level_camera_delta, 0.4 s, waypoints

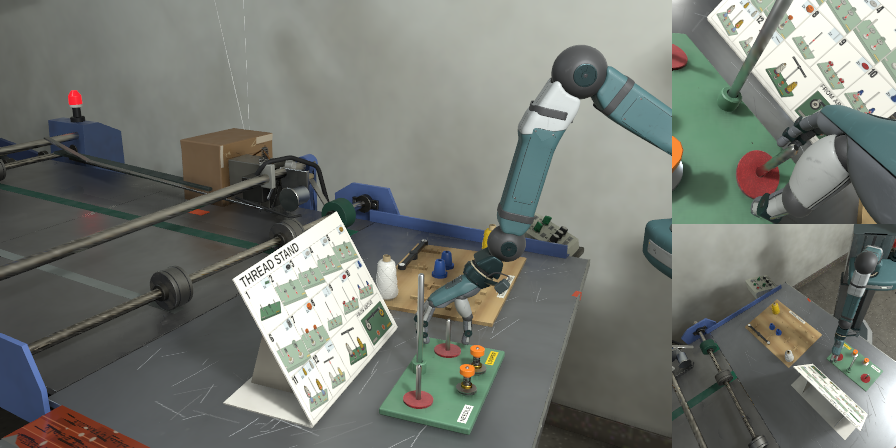R 218 711 1344, -1 100 -6, -98 0 17, 67, tips 16 7 125, 24 86 126, 6 92 125. Base. Camera 757, -1 32 95, 100 2 0

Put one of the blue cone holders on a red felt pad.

R518473661503532499496t499501500i500500500m500495501
